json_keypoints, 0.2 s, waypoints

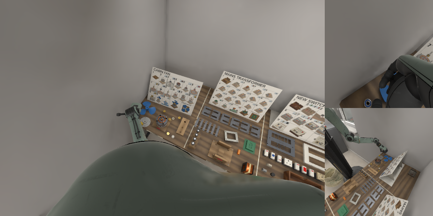R 684 28 57, 3 8 -100, 94 -34 -1, 15, tips 22 32 129, 23 81 130, 8 53 89, -13 49 80. Base. Head -17 57. Camera 97 -21 1001, 52 -16 -84, -30 -95 0
{"arm": {"points": [681.0, 17.8, 176.9, 667.5, 33.9, 57.5, 700.6, 21.8, 57.3], "thumb": [22.4, 32.4, 128.8], "index": [23.1, 80.6, 130.5], "middle": [8.1, 52.8, 89.4], "ring": [-13.3, 48.5, 79.7]}, "base": [0.0, 0.0, 0.000], "head": [-0.302, 1.001]}

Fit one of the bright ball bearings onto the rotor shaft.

{"arm": {"points": [681.5, 17.8, 154.7, 669.0, 34.8, 35.3, 702.1, 22.5, 35.3], "thumb": [22.5, 32.7, 128.9], "index": [23.2, 79.9, 130.4], "middle": [8.1, 52.8, 89.0], "ring": [-13.3, 48.5, 79.2]}}
